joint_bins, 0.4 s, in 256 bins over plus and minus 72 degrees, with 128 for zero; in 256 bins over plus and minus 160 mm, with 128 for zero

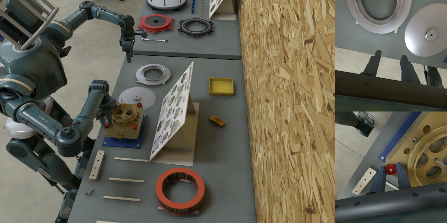R joints 84 35 -89 123 -96 91 127, 345 -91 934, 0 0 -100, 63 78 0, 23. L joints 78 79 -73 118 91 -96 38, 372 361 982, 0 0 -100, 0 -100 0, 43. Torso joints 394. Base. Camera 743 -1135 2019, -8 72 -68, 99 10 -1

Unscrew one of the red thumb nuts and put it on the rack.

132 128 122 128 129 123 54 0 125 128 130 128 127 129 128 100 132 128 128 128
